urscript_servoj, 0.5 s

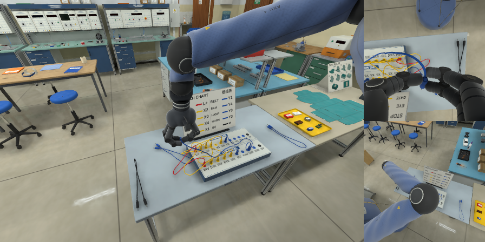R joints 119 24 -108 126 -69 18 90, 580 -18 292, 1 1 -100, -19 98 1, 2, tips 0 -14 158, 15 9 159, -15 12 160. Torso joints 723. Base. Head -2 38. Camera 143 -8 751, 78 -2 -62, -3 -100 0
servoj([2.0839, 0.4160, -1.8921, 2.1915, -1.2103, 0.3089, 1.5633])
rq_move(251)
set_thumb([0.000, -0.014, 0.158])
set_index([0.015, 0.009, 0.159])
set_middle([-0.015, 0.012, 0.160])
set_torso([0.723])
set_base([0.000, 0.000, 0.0000])
set_head([-0.0338, 0.6647])

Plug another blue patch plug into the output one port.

servoj([2.1447, 0.4906, -1.9381, 2.0928, -1.1999, 0.4614, 2.0053])
rq_move(255)
set_thumb([0.000, -0.001, 0.150])
set_index([0.015, -0.001, 0.154])
set_middle([-0.015, 0.000, 0.154])
set_base([0.000, 0.000, -0.0004])
